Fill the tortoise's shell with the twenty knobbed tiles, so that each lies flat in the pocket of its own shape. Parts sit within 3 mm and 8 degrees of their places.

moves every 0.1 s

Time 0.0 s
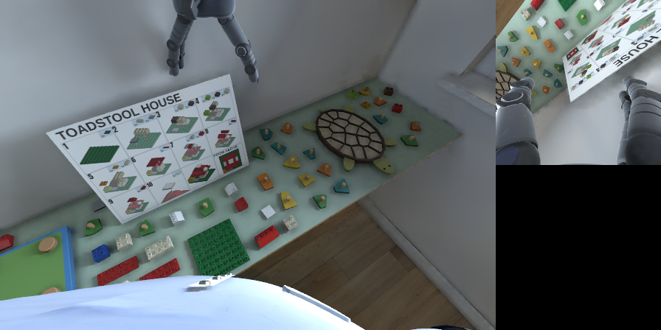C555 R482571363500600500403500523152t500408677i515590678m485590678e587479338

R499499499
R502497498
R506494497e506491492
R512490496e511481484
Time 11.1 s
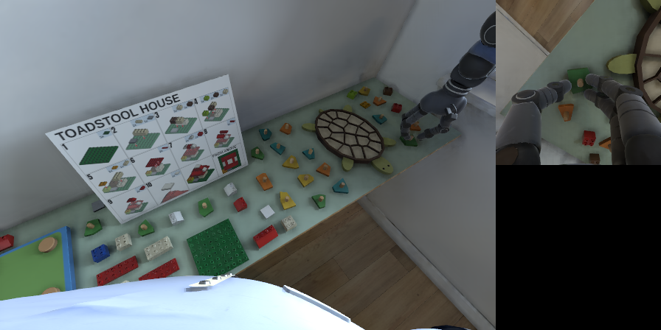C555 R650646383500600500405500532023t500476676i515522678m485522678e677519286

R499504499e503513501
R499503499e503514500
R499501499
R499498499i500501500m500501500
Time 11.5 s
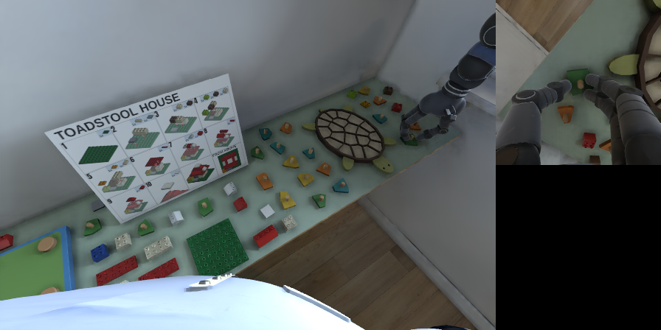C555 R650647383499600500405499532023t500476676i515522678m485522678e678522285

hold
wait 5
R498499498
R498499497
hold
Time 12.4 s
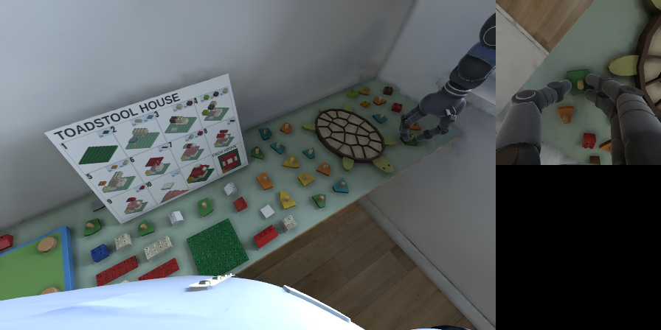C555 R650647383500600500405499532024t500476676i515522678m485522678e678522285

R499499498
Rt500504500i500496500m500496500
Ri500495500
Rt500505500m500495500
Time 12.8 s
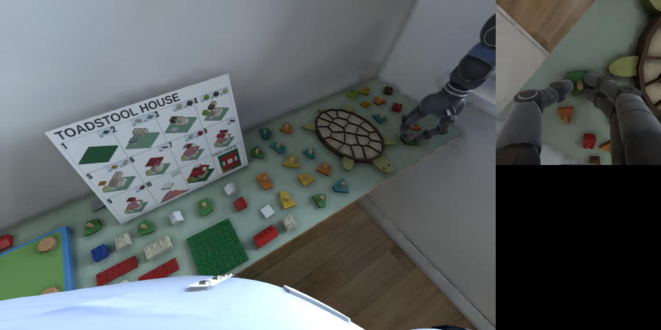C555 R650647382499600500405499532017t500479676i515519678m485519678e678522285

Rt500505500i500495500m500495500
Rt500504500i500495500m500495500
Rt500504500i500495500m500495500
Rt500499500i500495500m500495500
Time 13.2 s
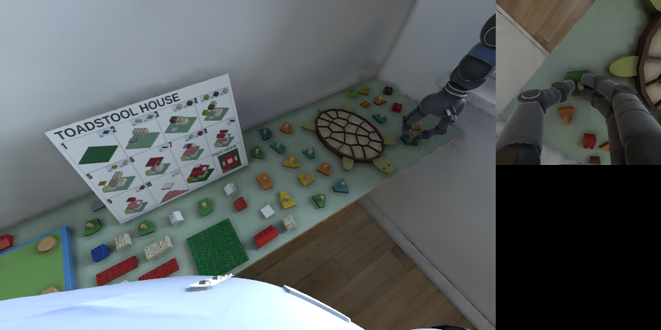C555 R650647382499600500405499532009t500483677i515514678m485514678e678522285

Ri500495500m500495500
Ri500495500m500495500
Ri500495500m500495500
Rt500502500i500499500m500499500
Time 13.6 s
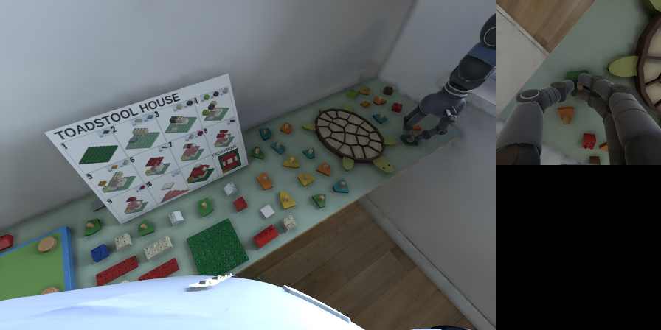C555 R650647382499600500405499532005t500481677i515509678m485509678e678522285

Rt500506498i500498499m500498499
Rt500508497i500497498m500497498
hold
Rt500503499i500499499m500499499
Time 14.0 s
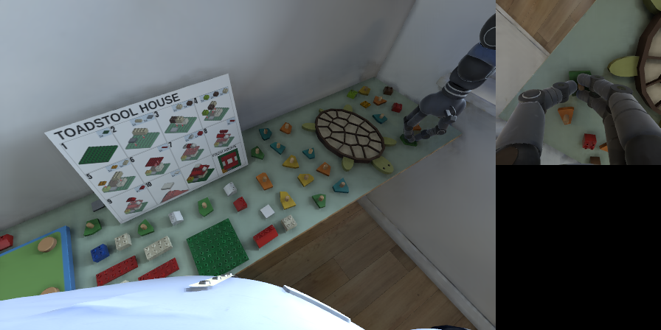C555 R650647382500600500405500532000t500487675i515506677m485507677e678522285

hold
hold
hold
hold
Rt500501500
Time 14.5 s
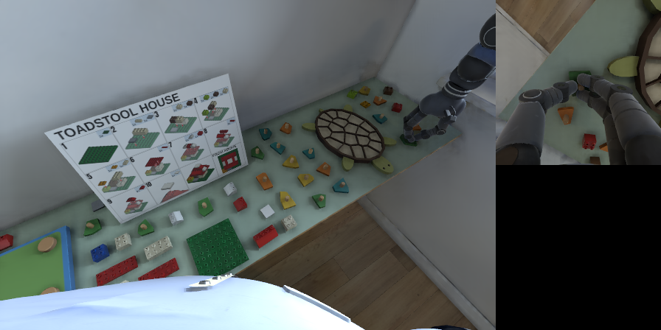C555 R650647382500600500405500532000t500488675i515507677m485507677e678522285

Ri500499500m500499500
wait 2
Rt500501500m500499500
Ri500499500
Rm500498500
Rt500502500i500498500
Rt500502499
Ri500498499m500498499
